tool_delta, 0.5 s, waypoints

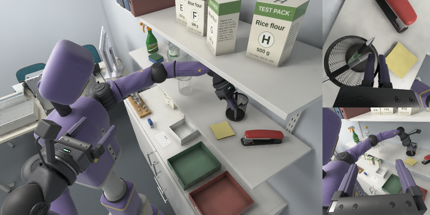R -181 303 276, 38 7 92, 92 4 -38, 68. L 228 576 576, 43 81 -41, -68 -1 -73, 7. Camera 1105, -9 69 72, 99 13 0

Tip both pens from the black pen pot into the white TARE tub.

R500499500500500500500 L514505475500500500493
